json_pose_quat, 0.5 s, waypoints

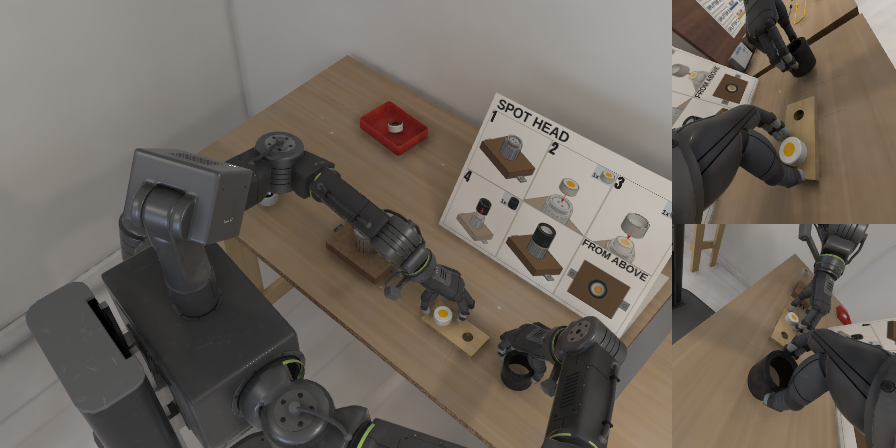R 474 -274 52, 0 0 -100, 0 100 0, 48, tips 12 8 104, 20 70 105, 6 69 105, -8 36 47, -18 35 43. L 462 -100 28, 0 0 -100, -64 77 0, 50, tips 12 -8 105, 20 -70 106, 5 -71 106, -9 -34 55, -18 -33 50. Base. Camera -114 -587 1156, 37 53 -76, 78 -62 -5
{"right": {"position": [0.474, -0.274, 0.052], "rotation": [0.000, 0.001, -1.000, -0.001], "gripper": 0.048, "thumb": [0.012, 0.008, 0.104], "index": [0.020, 0.070, 0.105], "middle": [0.006, 0.069, 0.105], "ring": [-0.008, 0.036, 0.047], "little": [-0.018, 0.035, 0.043]}, "left": {"position": [0.462, -0.100, 0.028], "rotation": [0.000, -0.343, 0.939, 0.000], "gripper": 0.050, "thumb": [0.012, -0.008, 0.105], "index": [0.020, -0.070, 0.106], "middle": [0.005, -0.071, 0.106], "ring": [-0.009, -0.034, 0.055], "little": [-0.018, -0.033, 0.050]}, "base": [0.000, 0.000, 0.000]}

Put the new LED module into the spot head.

{"right": {"position": [0.474, -0.273, 0.053], "rotation": [0.000, 0.004, -1.000, -0.001], "gripper": 0.034, "thumb": [0.015, 0.030, 0.101], "index": [0.019, 0.060, 0.105], "middle": [0.006, 0.057, 0.103], "ring": [-0.009, 0.035, 0.048], "little": [-0.018, 0.034, 0.043]}, "left": {"position": [0.461, -0.101, 0.027], "rotation": [0.001, -0.344, 0.939, 0.000], "thumb": [0.012, -0.008, 0.104], "middle": [0.005, -0.070, 0.106], "little": [-0.018, -0.033, 0.049]}}
